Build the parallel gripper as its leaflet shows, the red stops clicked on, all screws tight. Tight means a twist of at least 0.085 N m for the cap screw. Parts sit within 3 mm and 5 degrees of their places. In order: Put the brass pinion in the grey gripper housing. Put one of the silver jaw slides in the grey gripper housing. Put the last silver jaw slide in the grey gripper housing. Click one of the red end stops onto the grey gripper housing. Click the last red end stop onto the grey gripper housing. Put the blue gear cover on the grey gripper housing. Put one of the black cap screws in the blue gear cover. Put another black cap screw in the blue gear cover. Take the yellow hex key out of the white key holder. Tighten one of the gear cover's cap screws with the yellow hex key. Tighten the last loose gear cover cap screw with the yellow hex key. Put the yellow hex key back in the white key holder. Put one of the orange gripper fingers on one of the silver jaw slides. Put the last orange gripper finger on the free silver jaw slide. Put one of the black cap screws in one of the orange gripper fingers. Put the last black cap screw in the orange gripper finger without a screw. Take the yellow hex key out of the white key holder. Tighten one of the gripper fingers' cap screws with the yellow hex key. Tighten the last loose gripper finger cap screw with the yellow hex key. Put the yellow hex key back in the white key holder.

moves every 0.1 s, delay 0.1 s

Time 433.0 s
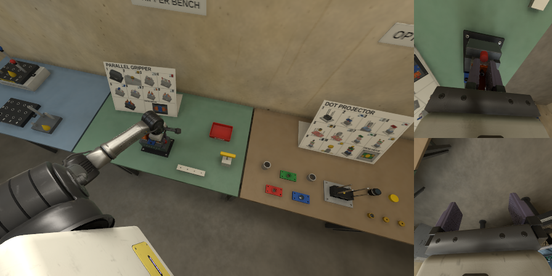C564 R620636193500600500571500430094e601552122 L442705349500600500476500403016e392642287 E545564

L502483500500502500526
L507474499500507500500
L514470496500515500500
L524478493500525500500
L533490491500535500500e508496518
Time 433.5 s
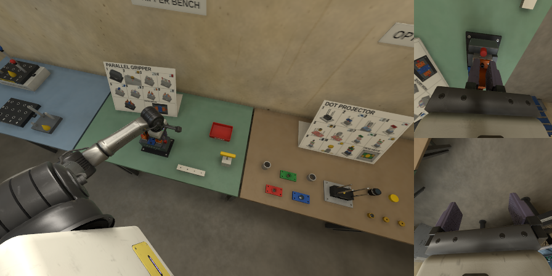C564 R620636193500600500571500430094e601552122 L444697348500600501469501405016e389639289 E545564

L541498489499541500500
L544500488499544500500
L544501489500546500500
L544501489500546500500
L544500489500546500500
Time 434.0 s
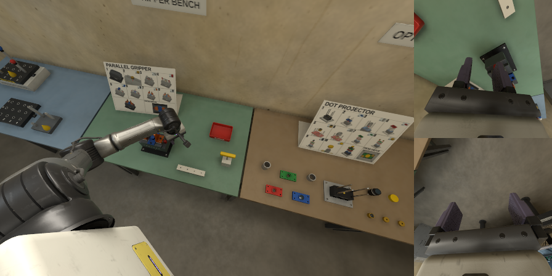C564 R620636193500600500571500430094e601552123 L466693343500600500411500455042e397637301 E545564

L545500488500546499500
L545501488499546499500
L544501488499546500500
L544501489500546500500
L545502488500546499500e538503511
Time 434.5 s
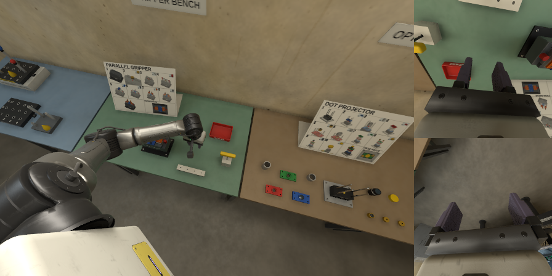C564 R620636193500600500571500430094e601552123 L490694337500600499407500538042e413638312 E545564

L545502488500546499500e539502509
L545501488500546500500
L545501489500546500500
L543501489500545500500
L539502489500541500500
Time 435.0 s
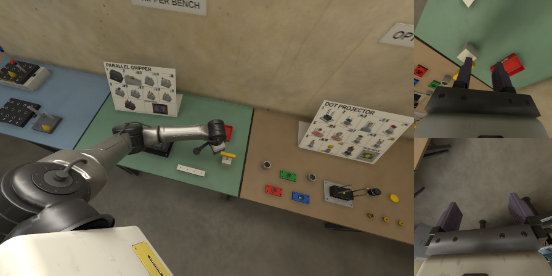C564 R620636193500600500571500430094e601552123 L514695331499600500468500595042e434638318 E545564

L533502490500535499500
L523501493500525499500
L514500496500515500500
L506500499500507500500
L502500500
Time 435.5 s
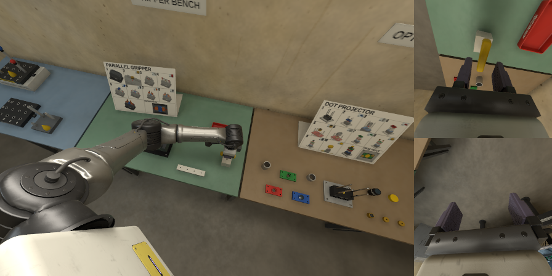C564 R620636193500600500571500430094e601552123 L529696326500600500523500597042e449635320 E545564

hold
hold
hold
hold
L500509500
L499519500
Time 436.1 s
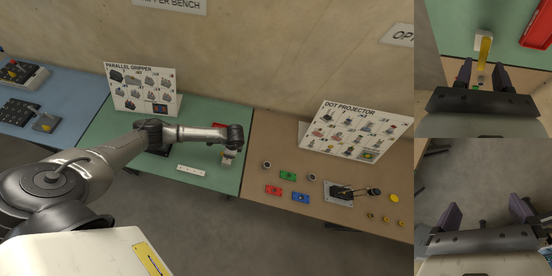C564 R620636193500600500571500430094e601552123 L530696326500600500525500597042e449635320 E545564

L499525499
L499527500
L499524500
L499519500
L500512500
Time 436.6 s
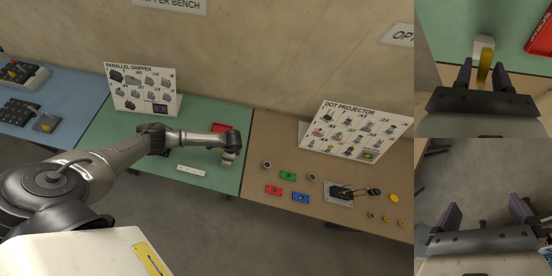C564 R620636193500600500571500430094e601552123 L529708326500600500525500597042e452638316 E545564

L501507500
L500503500
hold
hold
L500500500500500500466
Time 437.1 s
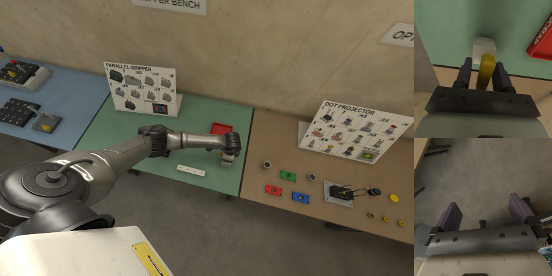C564 R620636193500600500571500430094e601552123 L529711326500600500525500597042e453639315 E545564

hold
hold
hold
hold
hold
hold
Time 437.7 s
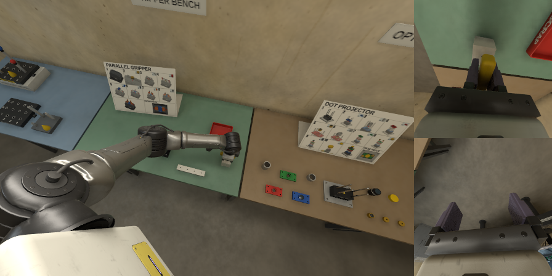C564 R620636193500600500571500430094e601552123 L529712326500600500525500597018e453639315 E545564

hold
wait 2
L500497500
L500493500e498501500
L500488501
L500484500
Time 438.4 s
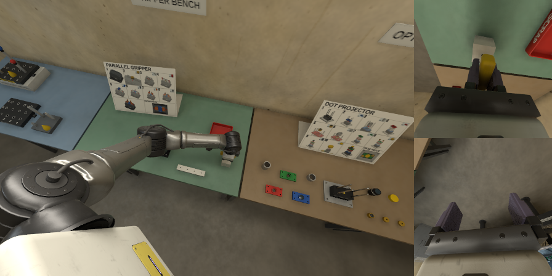C564 R620636193500600500571500430094e601552123 L529710326500600500525500597017e452639315 E545564

L501481500
L501480500
L500480501
L500480501
L500484500
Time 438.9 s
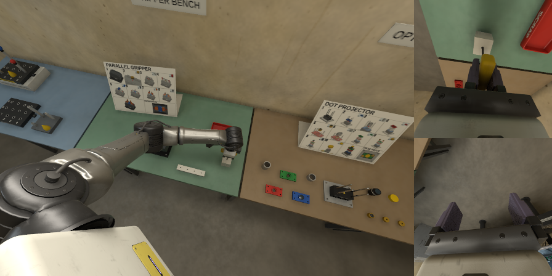C564 R620636193500600500571500430094e601552122 L530700326500600500525500597017e450636318 E545564

L498488501500498500500
L489487503499490500500
L479483505499481500500
L464481509500468500500
L453480512500457500500e453501498
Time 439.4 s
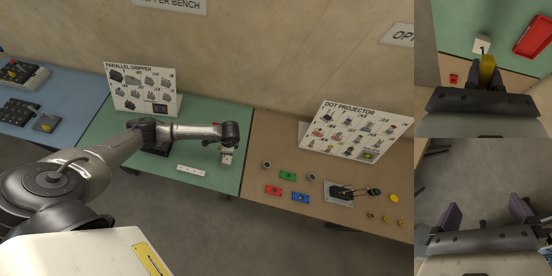C564 R620636193500600500571500430094e601552122 L523691328500600500505500600017e444635321 E545564

L445480515500450501500e447500494
L441480516500446501500
L440480516500444501500
L439480516500444500500
L440480516500444500500
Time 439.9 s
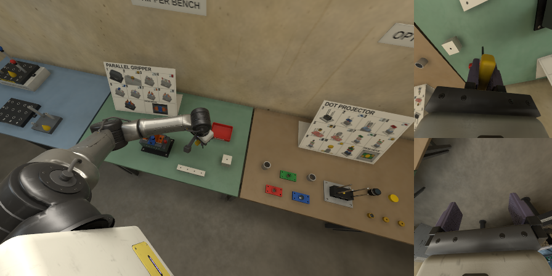C564 R620636193500600500571500430094e601552122 L497681335500600500428500569017e416633318 E545564

L440479516499444501500e450485486
L440479516499444501500e452484484
L439479517500444501500e454482482
L440480517500444500500e458484478
L441482516500444500500e464489473
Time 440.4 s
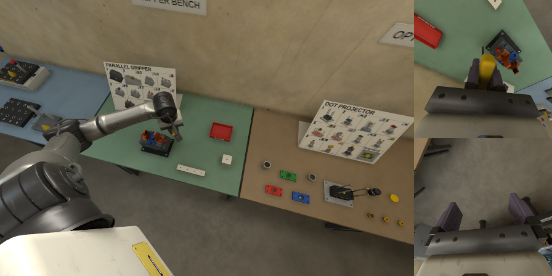C564 R620636193500600500571500430094e601552122 L461668344500600500407500464017e390624311 E545564

L441488515500444501500e471497469
L441493515500445501500e479505466
L440497515500445501500
L442500514499447500500
L452504512499456500500
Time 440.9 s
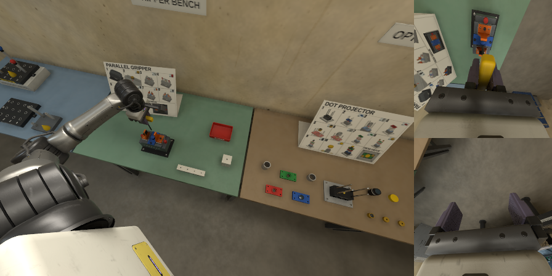C564 R620636193500600500571500430094e601552122 L430663352501600500482500402017e375624294 E545564

L465509509500467501500
L480518506500480501500
L491527502500491500500
L498525500
L500518500
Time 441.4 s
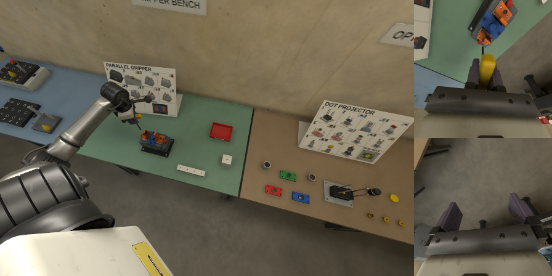C564 R620636193500600500571500430094e601552122 L417670356500600500524500403017e376629285 E545564

L500510501
L500506500
L500503499
hold
hold
